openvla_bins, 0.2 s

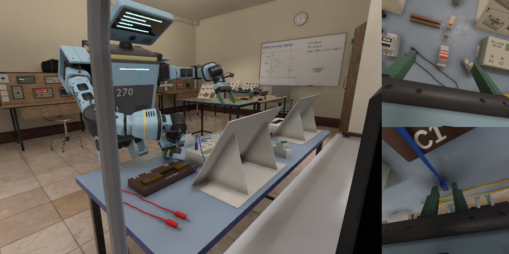R -113 137 980, -28 73 63, -84 14 -53, 26. L 226 -152 1218, 37 92 -13, -69 18 -70, 110. Base. Camera 390, -1 -97 -24

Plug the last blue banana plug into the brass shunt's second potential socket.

128 129 129 128 128 128 60 128 128 128 128 128 128 255 128 128 128
